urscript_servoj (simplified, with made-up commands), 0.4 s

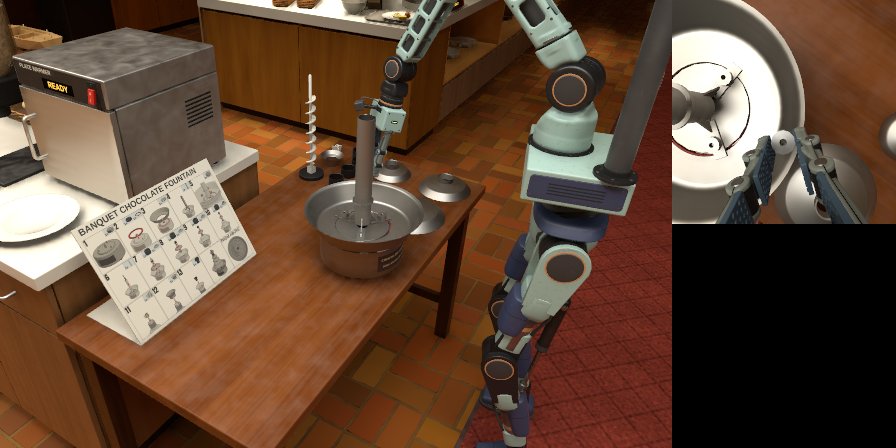R joints 16 37 7 117 19 18 -67, 498 -37 217, 17 14 -97, 62 -78 0, 24. Torso joints 450. Base. Camera 151 1313 923, 27 -80 -54, -95 -33 1
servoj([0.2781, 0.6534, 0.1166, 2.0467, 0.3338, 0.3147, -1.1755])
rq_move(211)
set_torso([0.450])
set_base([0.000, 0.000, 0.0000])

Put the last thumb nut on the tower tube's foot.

servoj([0.2095, 0.5732, 0.1307, 2.2385, 0.4056, 0.1752, -1.0688])
rq_move(232)
